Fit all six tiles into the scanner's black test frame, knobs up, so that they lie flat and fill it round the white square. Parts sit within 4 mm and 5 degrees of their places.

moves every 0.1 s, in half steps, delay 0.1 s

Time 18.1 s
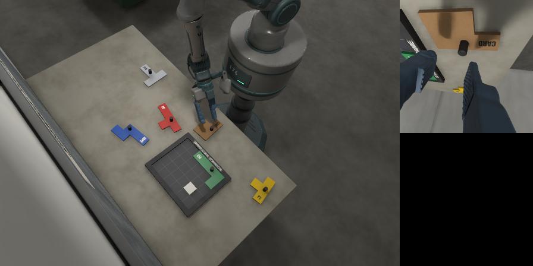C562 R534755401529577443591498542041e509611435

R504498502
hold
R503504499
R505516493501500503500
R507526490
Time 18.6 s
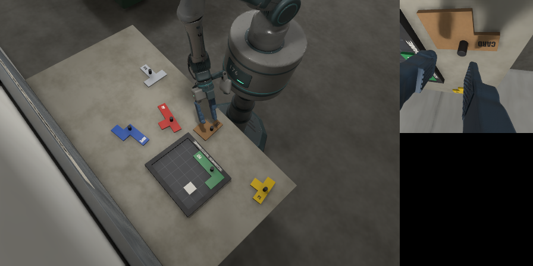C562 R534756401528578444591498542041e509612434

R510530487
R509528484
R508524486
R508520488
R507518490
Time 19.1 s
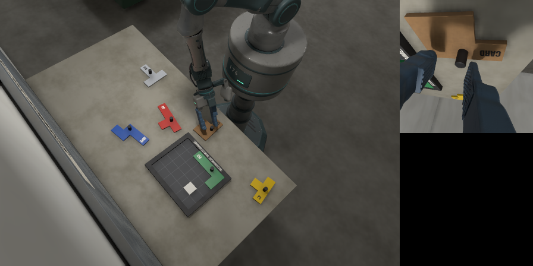C562 R536763397528578444591498542041e508619428

R504514491
R505510493
R504504495
hold
hold
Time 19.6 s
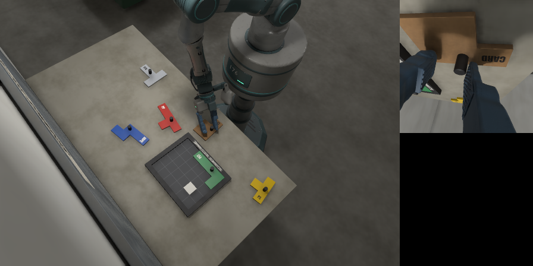C562 R537767395528578444591498542041e508623424

R502498501500500500460
hold
hold
hold
hold
hold
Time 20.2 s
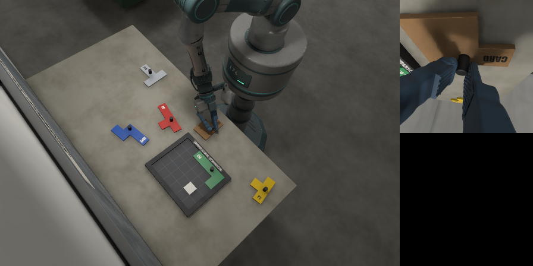C562 R537767395528578444591498542014e508623424

R502498501
R502490501
R502478501
R502464501
R502454501
R502452501
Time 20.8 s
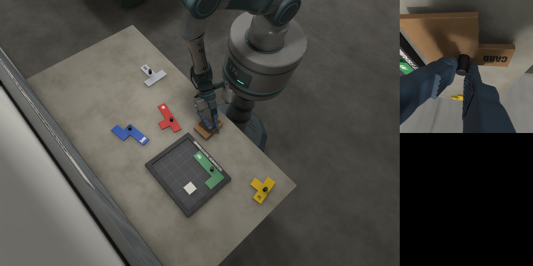C562 R537763395528578444591498542014e510619425

R502456501
R502472501
hold
hold
hold
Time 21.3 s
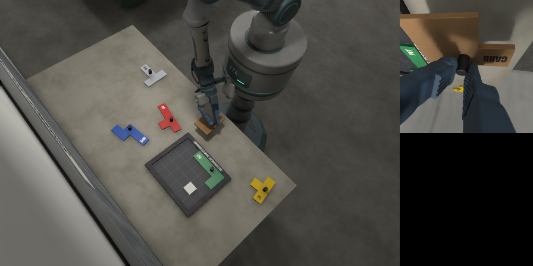C562 R537755395528578444591498542014e514610428

hold
hold
hold
R503498499
hold
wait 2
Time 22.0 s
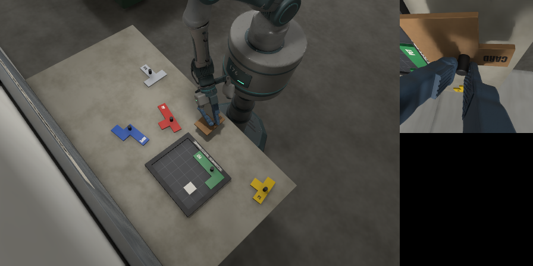C562 R537755395528578444591498542014e514610428

R497494497500508500500
R491488490500516500500
R485484483500522500500
R482482478500526500500
R479480474500530500500
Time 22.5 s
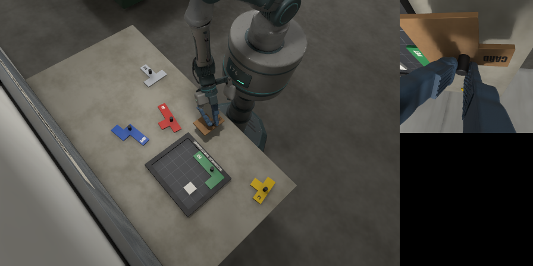C562 R535754393524578442594498535014e515608427

R476480473498534501500
R475482473498538502500
R473484472500538500500
R474486472500538500500
R474488472500538500500
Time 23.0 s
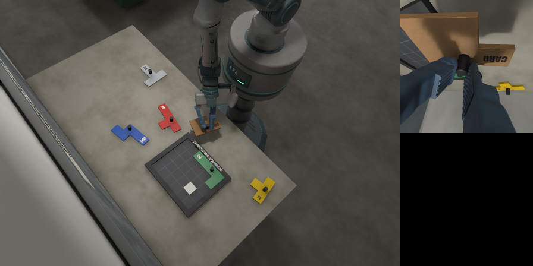C562 R528749385503578437600497501014e522604423

R474490472500538500500
R473492472500538500500
R473494473499538502500
R473496475499538503500
R475498475500538500500
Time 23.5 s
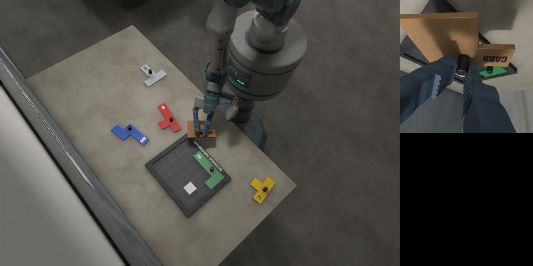C562 R521747378484578439595496470014e532602415

R475498474500538500500
R474500475500538500500
R474500476498538501500
R474502477498538501500
R474504478501538501500
